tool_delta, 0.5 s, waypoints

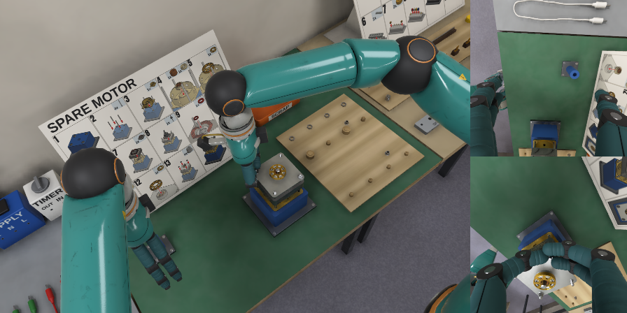R -35 652 402, 10 100 -1, -4 1 100, 0, tips 0 -9 130, 12 1 128, -12 10 132. L -217 607 237, 0 100 0, -57 0 82, 126, tips 0 76 146, 12 -74 147, -12 -74 147. Base. Camera 778, -9 82 56, 99 11 0

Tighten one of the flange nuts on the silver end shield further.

R498505500500499584500t500505497i500499499m500494497 L500500500500500500499t500500500i500500500m500500500 B500500500
